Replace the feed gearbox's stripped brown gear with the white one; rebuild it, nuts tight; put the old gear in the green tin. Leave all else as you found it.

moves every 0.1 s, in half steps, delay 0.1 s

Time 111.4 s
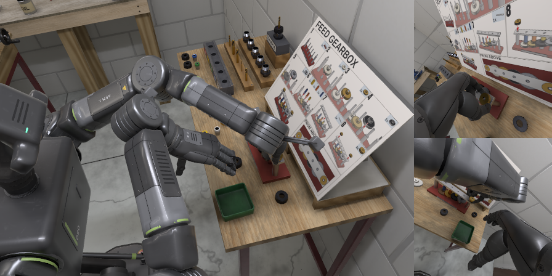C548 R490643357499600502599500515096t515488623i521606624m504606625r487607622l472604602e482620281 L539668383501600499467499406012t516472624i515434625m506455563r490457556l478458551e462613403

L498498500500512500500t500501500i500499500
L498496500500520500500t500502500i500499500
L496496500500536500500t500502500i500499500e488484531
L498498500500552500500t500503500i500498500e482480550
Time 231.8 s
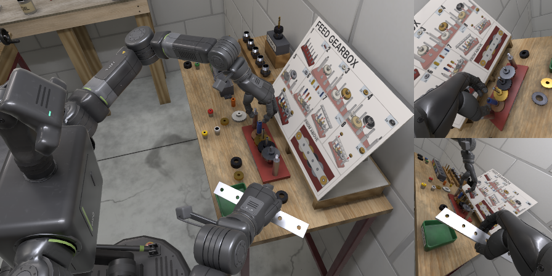C548 R519661339518593532551463578027t515525624i524566626m506567625r490543556l478542551e468641234 L529666417498600500407498536026t514474624i524433625m507433625r490460566l479461560e441630471

hold
hold
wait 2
L498498502
hold
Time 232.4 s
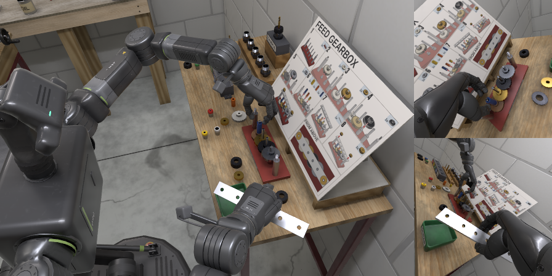C548 R519661339518593532551463578027t515525624i524566626m506567625r490543556l478542551e468641234 L529668417499600500407499536026t514474624i524433625m507433625r490460566l479461560e441631471

hold
hold
L498502500
L498508500
L498516500
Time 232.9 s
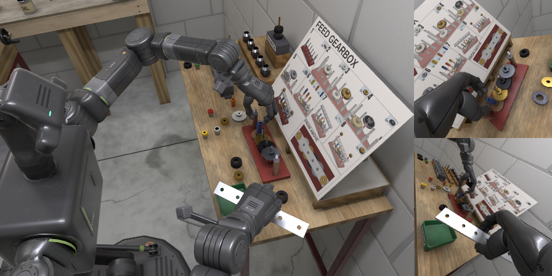C548 R519661339518593532551463578027t515525624i524566626m506567625r490543556l478542551e468641234 L529669418499600500407499536026t514474624i524433625m507433625r490460566l479461560e441631471

L500520500
L500520500
L500520500
L498516500
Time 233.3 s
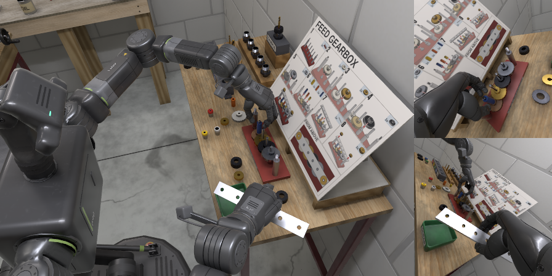C548 R519661339518593532551463578027t515525624i524566626m506567625r490543556l478542551e468641234 L529673418499600500407499536026t514474624i524433625m507433625r490460566l479461560e441633472

L498510500
hold
L498500498
hold
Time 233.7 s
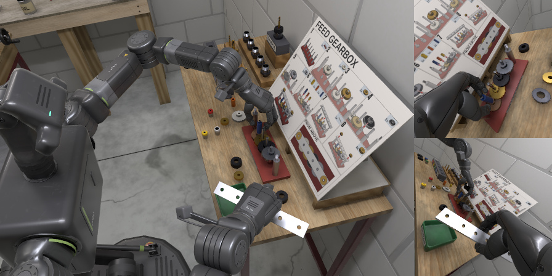C548 R519661339518593532551463578027t515525624i524566626m506567625r490543556l478542551e468641234 L529675418499600500407499536026t514474624i524433625m507433625r490460566l479461560e441634472

L498498498500502500500
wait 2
Lt501498500i499503500m500502500
Lt501496500i499505500m500504500
Li500505500m500504500
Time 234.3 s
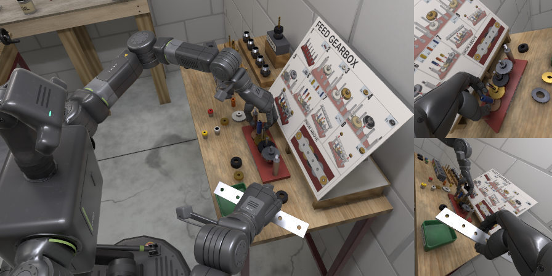C548 R519661339518593532551463578027t515525624i524566626m506567625r490543556l478542551e468641234 L529676418499600500407499537026t515474624i524433625m507433625r490460566l479461560e441634472

Lt500496500i500505500m500504500
Li500505500m500504500
Lt500497500i500505500m500504500
Lt500497500i500506500m500505500
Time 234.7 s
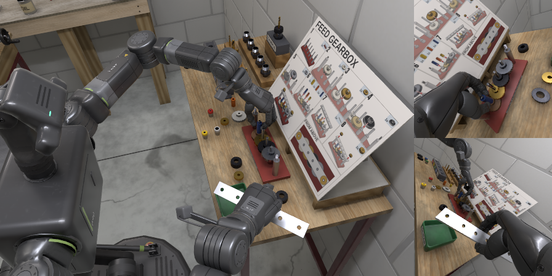C548 R519661339518593532551463578027t515525624i524566626m506567625r490543556l478542551e468641234 L529676418499600500407499537014t515468624i524440626m506439625r490460566l479461560e441634472

Lt500497500i500506500m500505500
Lt500501500i500502499m500501500
Lt500496499i499503499m500502499r500500499l500500499
Lt501491498i499504498m499504498r500500497l500500497
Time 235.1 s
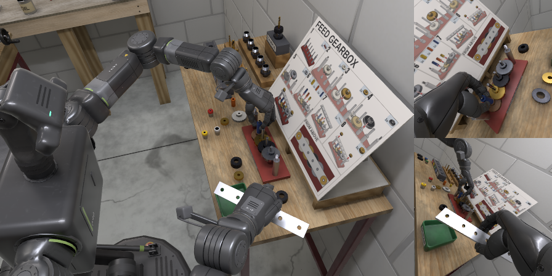C548 R520661339518593532551463578027t515525624i524566626m506567625r490543556l478542551e468641234 L529675417499600500407499537010t515467624i524444626m507442626r490460566l479461560e441634472

Lt501489496i498506497m499505497l501500497
Lr500500497
Lt501490497i498508498m500506498r500500497l501499498
Ll500500498
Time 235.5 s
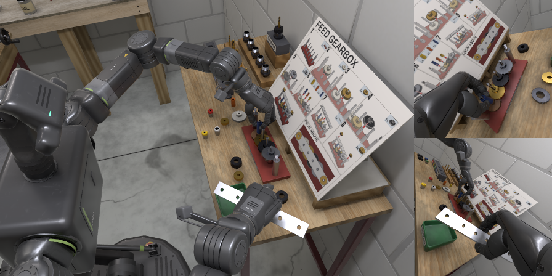C548 R519661339518593532551463578027t515525624i524566626m506567625r490543556l478542551e468641234 L529676418499600500407499537007t515465623i524444625m506443625r490460563l479461557e441634472

Lr500500497l500500498
Ll500500498
Lt501489497r500499497l500499498
hold
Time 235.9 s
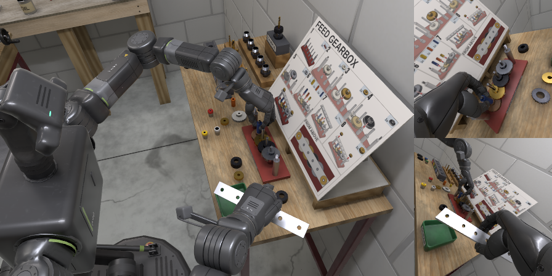C548 R519661339518593532551463578027t515525624i524566626m506567625r490543556l478542551e468641234 L529675417499600500407499537007t515465624i524444626m506443625r490460560l479460554e441634472

Lr500499498l500499498
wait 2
L498494500r500499499l500499499
L498488500
L498482500
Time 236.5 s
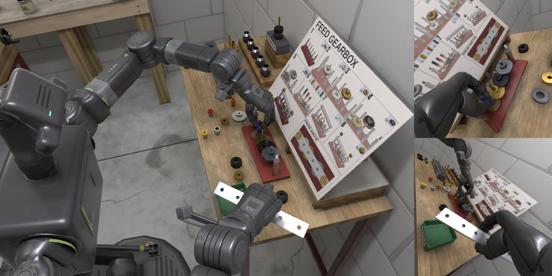C548 R519661339518593532551463578027t515525624i524566626m506567625r490543556l478542551e468641234 L529675417499600500407499537007t515465624i524444626m506443625r490459557l478459551e441634472

L498480500
L498480500
L498480500
L498478500
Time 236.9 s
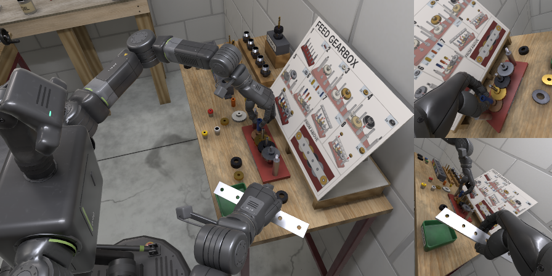C548 R519661339518593532551463578027t515525624i524566626m506567625r490543556l478542551e468641234 L529672417499600500407499537007t515465624i524444626m506443625r490458556l478458551e441633472

L498476500
L498476500
L498476500
L498474500
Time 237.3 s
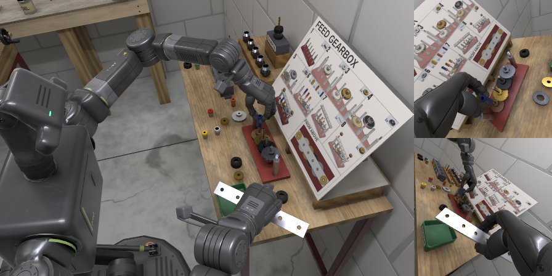C548 R519661339518593532551463578027t515525624i524566626m506567625r490543556l478542551e468641234 L529668417499600500407499537007t515465624i524445626m506443625r490458556l478458551e441632471

L498474500e500484496
L498476500
L498476500
L498480500
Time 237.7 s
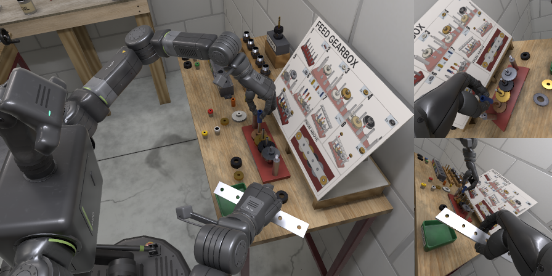C548 R519661339518593532551463578027t515525624i524566626m506567625r490543556l478542551e467640234 L529663418499600500407499537007t515465624i524445626m506443625r490458556l478458551e441629470

L498482500
L496476502
L491470509
L480474526
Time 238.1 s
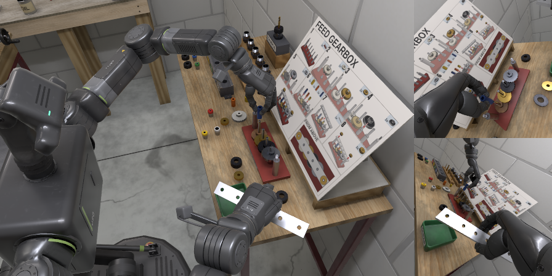C548 R520661339518593532551463578027t515525624i524566626m506567625r490543556l478542551e467640234 L529659418499600500407499537007t515465624i524445626m506443625r490458556l478458551e441628470

L469482545500498500500t503489496r500499499
L460492555500496500500
L455500560
L453504564500496500500
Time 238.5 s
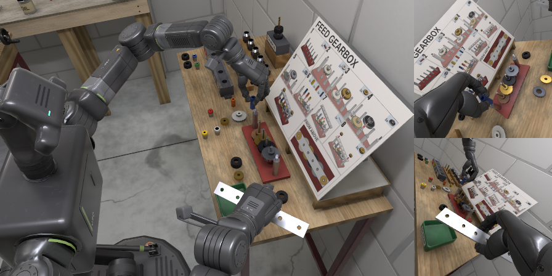C548 R519661339518593532551463578027t515525624i524566626m506567625r490543556l478542551e467640234 L523655426499600500407499536007t515465624i524445626m506443625r490457556l478458551e435628474

Re502498502 L455502564e444512531
L453500564500496500500
L453500562500496500500
L453500562500496500500
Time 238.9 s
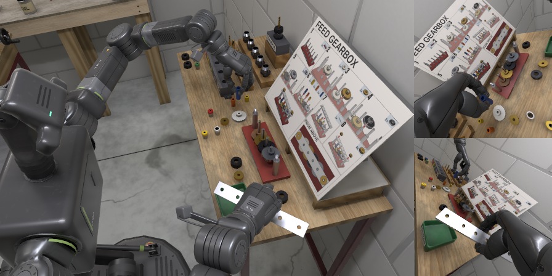C548 R519661339518593532551463578027t515525624i524566626m506567625r490543556l478542551e468640234 L513656439499600500406499533007t515465624i524445626m506443625r490457556l478458551e422632481

L455502564
L453504566500496502500
L453508562
L458526554500498500500
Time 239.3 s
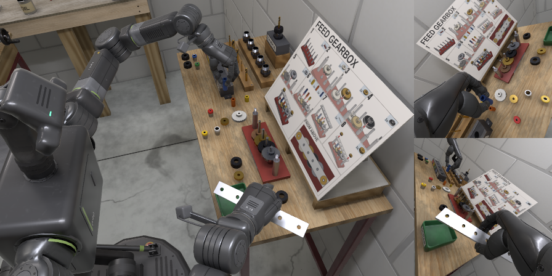C548 R519661339518593532551463578027t515525624i524566626m506567625r490543556l478542551e468640234 L503657453499600500405499531007t515465624i524445626m506443625r490457556l478458551e410636485

L469546541500498500500t501490497
L482562522
L491568507
L496566498
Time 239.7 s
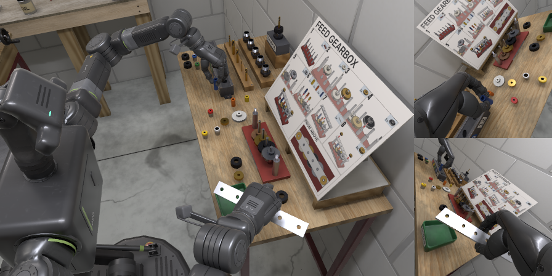C548 R519661339518593532551463578027t515525624i524566626m506567625r490543556l478542551e468640234 L496666462499600499404499529007t515465624i524445626m506443625r490457556l478458551e400641486

L496558498
L496546498
L498534498
L500522498
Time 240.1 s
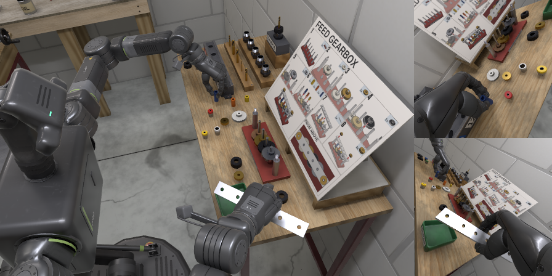C548 R519661339518593532551463578027t515525624i524566626m506567625r490543556l478542551e468640234 L496678462499600499404499529007t515465624i524445626m506443625r490457556l478458551e397644487

L500514498
L500506498
hold
hold
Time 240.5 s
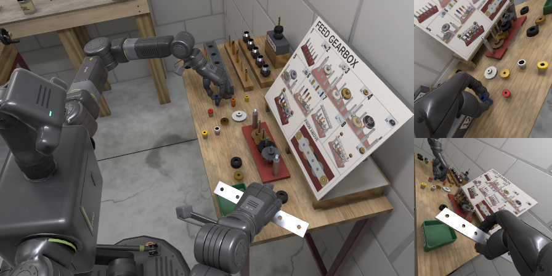C548 R519661339518593532551463578027t515525624i524566626m506567625r490543556l478542551e468640234 L496683462499600499404499529007t515465624i524445626m506443625r490457556l478458551e397645487

hold
hold
hold
L498496496
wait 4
L500500498
hold
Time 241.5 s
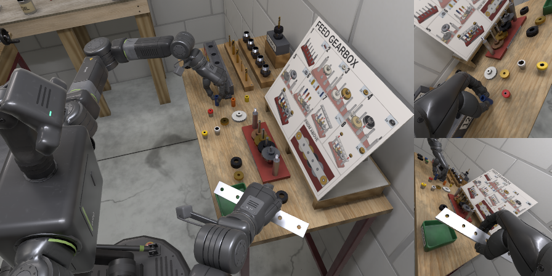C548 R519661339518593532551463578027t515525624i524566626m506567625r490543556l478542551e468640234 L496683462499600499404499529007t515465624i524445626m506443625r490457556l478458551e397645487

L500502498
hold
L498502500
hold
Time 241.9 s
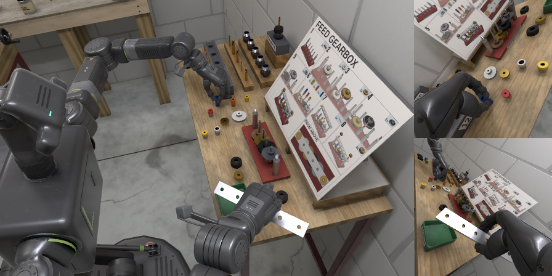C548 R519661339518593532551463578027t515525624i524566626m506567625r490543556l478542551e468640234 L496684462499600499404499529007t515465624i524445626m506443625r490457556l478458551e397645487

L498500498
L500500498
hold
L500500498
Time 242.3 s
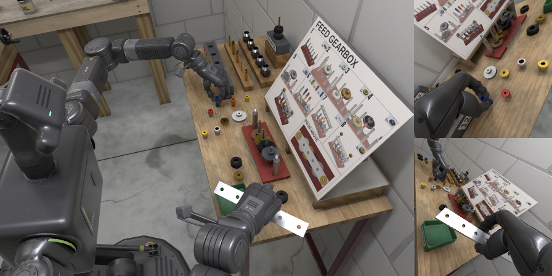C548 R519661339518593532551463578027t515525624i524566626m506567625r490543556l478542551e468640234 L497685462499600499404499529007t515465624i524445626m506443625r490457556l478458551e397645487

L498502498
L498502498
L498496498
hold
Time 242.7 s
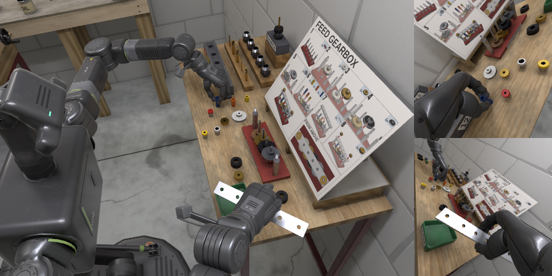C548 R519661339518593532551463578027t515525624i524566626m506567625r490543556l478542551e468640234 L497685462499600499404499529007t515466624i524445626m506443625r490457556l478458551e397645487

hold
hold
hold
hold
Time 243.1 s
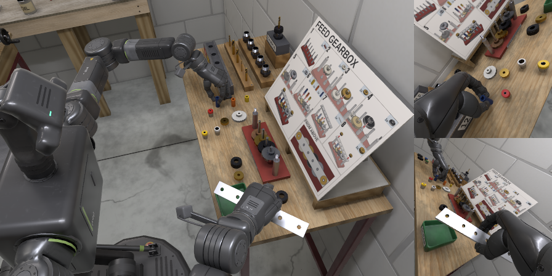C548 R519661339518593532551463578027t515525624i524566626m506567625r490543556l478542551e468640235 L497685462499600499404499529007t515466624i524445626m506443625r490457556l478458551e397645487

Lt501492498i499506498m500504498
Lt500497499i500502499m500501499
Lt500501500i500499500m500499500
Lt500501500m500499500
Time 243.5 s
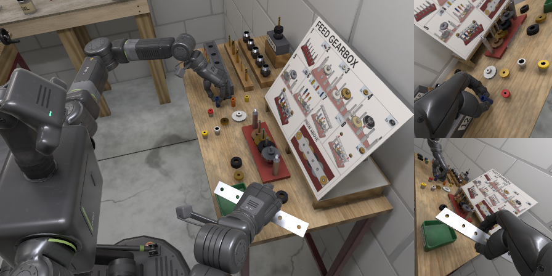C548 R519661339518593532551463578027t515525624i524566626m506567625r490543556l478542551e468640234 L497685462499600499404499529008t515466624i524445626m506443625r490457556l478458551e397645487

Lt500501500i499498500m500498500
Lt500502500i499497500m500498500
Lt500505500i500494500m500494500r500501501l500500501
Lt500510500i500487499m500490500r500502504l500502504
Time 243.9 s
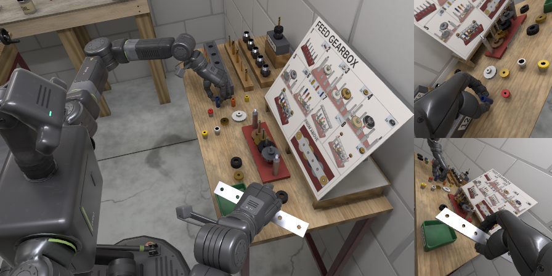C548 R519661339518593532551463578027t515525624i524566626m506567625r490543556l478542551e468640234 L497685462499600499404499529013t515469624i523441626m506440625r490457556l478458551e397645487

Lt500507500i500490499r500503505l500501503
Lt500503500r500501506l501502505
Ll500500503
L498496500r500501503l500500503
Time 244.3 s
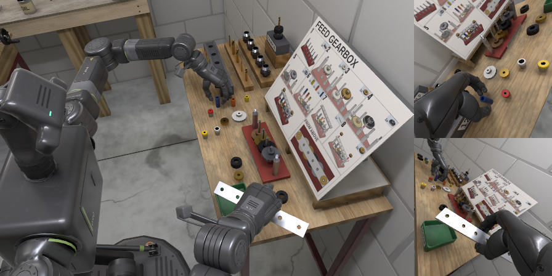C548 R519661339518593532551463578027t515525624i524566626m506567625r490543556l478542551e468640234 L497685462499600499404499529031t515476624i523430625m506431625r490460562l478460556e397645487

L498494500r500500502l500500502
L498488500r500500503l501501503
L498482498
L498480498
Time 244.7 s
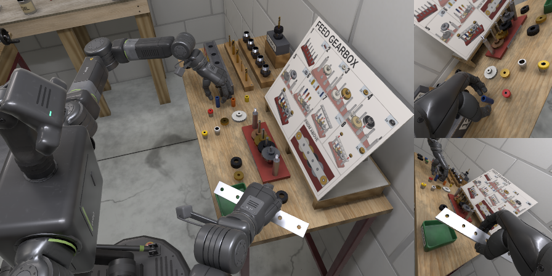C548 R519661339518593532551463578027t515525624i524566626m506567625r490543556l478542551e468640234 L497684462499600499404499529031t515476624i523430625m506431625r490460565l479461559e397645487

L498482498
L498476500
L498466500
L498452498
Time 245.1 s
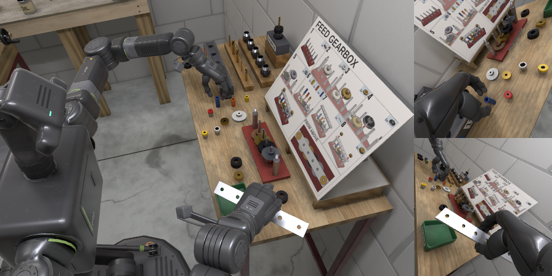C548 R519661339518593532551463578027t515525624i524566626m506567625r490543556l478542551e468640234 L496679462499600499404499529031t515476624i523430625m506431625r490460566l479461560e398644487

L500442496
L503432492
L505426486
L515440465500502500500
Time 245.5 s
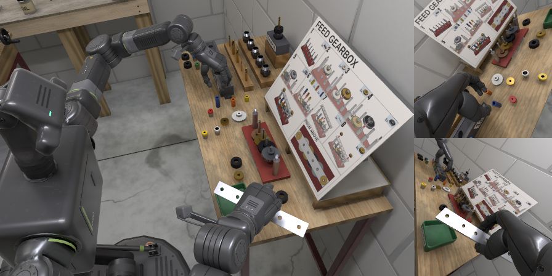C548 R519661339518593532551463578027t515525624i524566626m506567625r490543556l478542551e468640234 L497669462499600499404499529031t515476624i523430625m506431625r490460566l479461560e400642486

L527462440500504500500
L534482425500504500500e553478490
L536490421502506500500e555478486
L536494421502506500500e557480483
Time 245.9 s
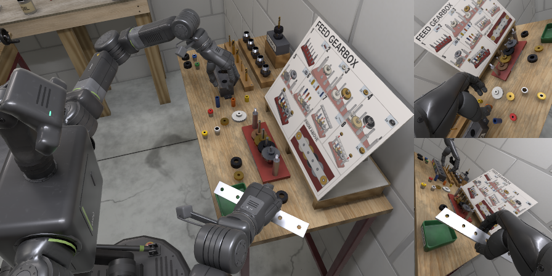C548 R519661339518593532551463578027t515525624i524566626m506567625r490543556l478542551e468640234 L503660451499600499405499531031t515476624i523430625m506431625r490460566l479461560e410638485

L538496421500506500500
L538494419500506498500
L538496419500506498500
L536498421500506500500
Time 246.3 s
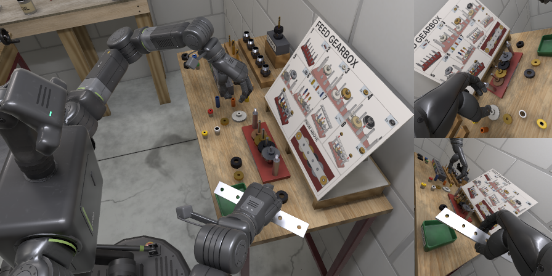C548 R519661339518593532551463578027t515525624i524566626m506567625r490543556l478542551e468640234 L511660434499600500407499535031t515476624i523430625m506431625r490460566l479461560e423635481

L536502421498506500500e560484467
L536502421
L536500421500504498500
L536498421500506498500
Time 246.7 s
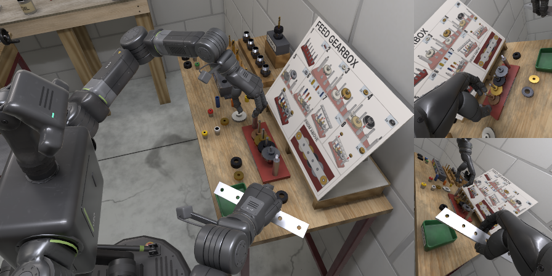C548 R519661339518593532551463578027t515525624i524566626m506567625r490543556l478542551e468641234 L520660418498600499408498539031t515476624i523430625m506431625r490460566l479461560e436632474

L534498421500506500500
L534496423500506500500e554488450
L534496427500506498500e550486448
L529506437
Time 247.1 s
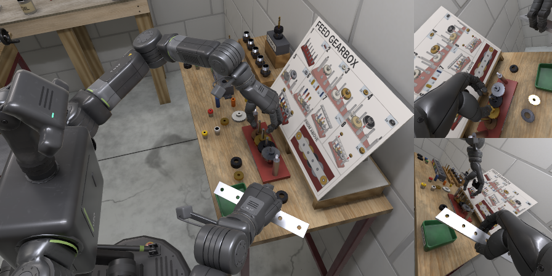C548 R519661339518593532551463578027t515525624i524566626m506567625r490543556l478542551e468641234 L530660399498600500410498544031t515476624i523430625m506431625r490460566l479461560e449629465

L522516450
L514526471
L505528490
L498522502
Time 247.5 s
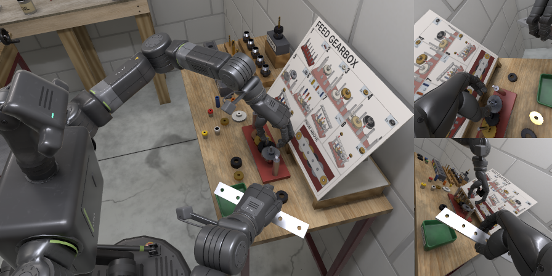C548 R520661339518593532551463578027t515525624i524566626m506567625r490543556l478542551e468641234 L535665390498600500410499544031t515476624i523430625m506431625r490460566l479461560e456629457

L496514502
L496506502
hold
L498498500
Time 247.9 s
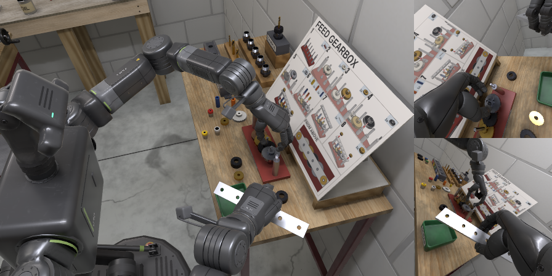C548 R519661339518593532551463578027t515525624i524566626m506567625r490543556l478542551e468641234 L534668390499600500410499544031t515476624i523430625m506431625r490460566l479461560e456631458

hold
hold
Rt504525492m499489496
hold
hold
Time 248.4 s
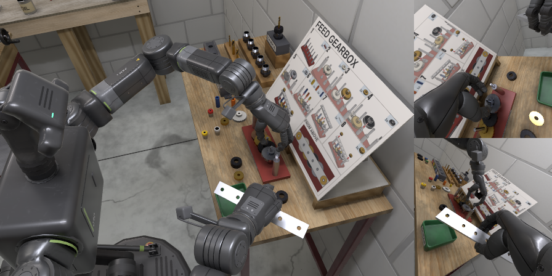C548 R519661339518593532551463578026t516525624i524566626m506567625r490543556l478542551e468641234 L535668390499600500410499544031t515476624i523430625m506431625r490460566l479461560e456631458

L498498502
L498498504
hold
hold
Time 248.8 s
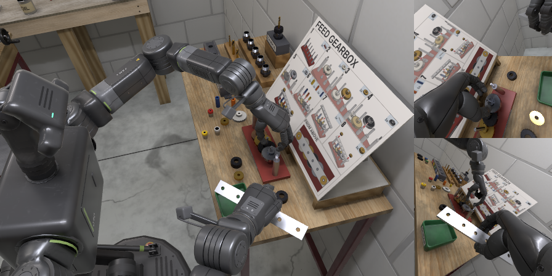C548 R519661339518593532551463578026t517525624i524567626m506566625r490543556l478542551e468641234 L535668391499600500410499544031t515476624i523430625m506431625r490460566l479461560e456631458

hold
L496502500
L496506500
Rt501525492 L496512502
L496518502
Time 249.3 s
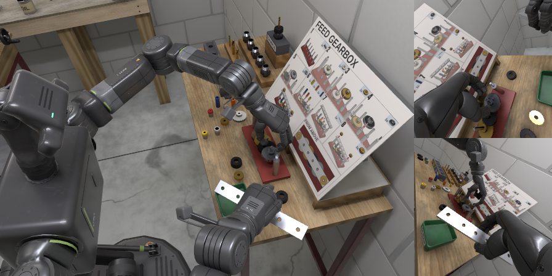C548 R519661339518593532551463578026t517525624i524567626m506566625r490543556l478542551e468641234 L534669391499600500410499544031t515476624i523430625m506431625r490460566l479461560e456632458

L496520502
L496520502
L498520502
L498520502e500504500
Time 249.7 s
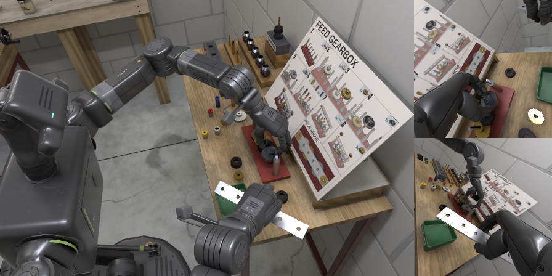C548 R519661339518593532551463578026t516525624i524566625m506566625r490543556l478542551e468641234 L534673391499600500410499544031t515476624i523430625m506431625r490460566l479461560e456634459

L498514502
L498506502
L498504500
hold
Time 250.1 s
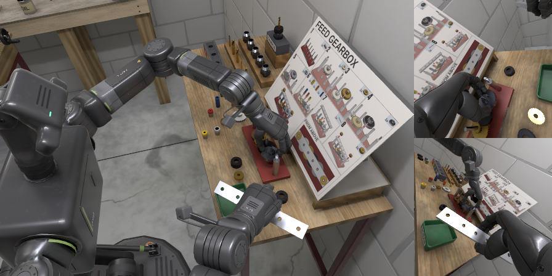C548 R519661339518593532551463578026t516525624i524566625m506566625r490543556l478542551e467640234 L534676391499600500410499544030t515476624i523430625m506431625r490460566l479461560e456634459

Lt501497500m500501500
Lt501493499i500502500m500503499r500500498l500500498
Lt501489497i500504499m500505498r500500497
Lt501487497i500506499m500506498l501500497
Lr500500497
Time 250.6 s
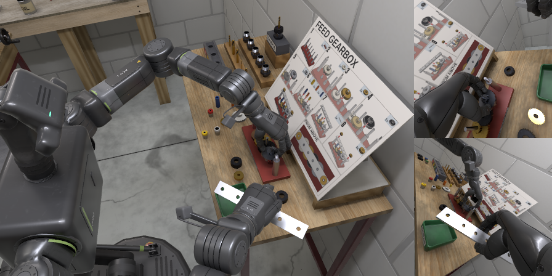C548 R519661339518593532551463578026t516525624i524566625m506566625r490543556l478542551e467640234 L534676391499600500410500544025t515474624i523432624m506435623r490460564l479461558e456635459

Lm500502500r500500497l501500497
L500502500r500500497
Lr500500497l500500498
Lr500500497l500500498
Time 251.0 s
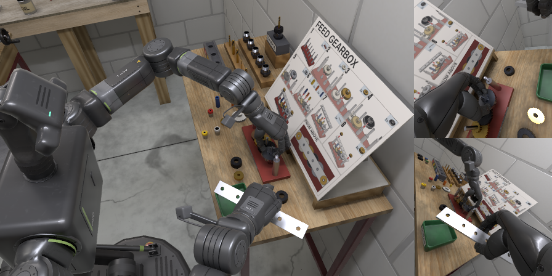C548 R519661339518593532551463578026t516525624i524566625m506566625r490543556l478542551e468640234 L534676391499600499410499544021t515472624i523436624m506437623r491460561l480461555e456635459

Ll500500498
Rt501525492m500490496
Lr499499499l500499499
hold
hold
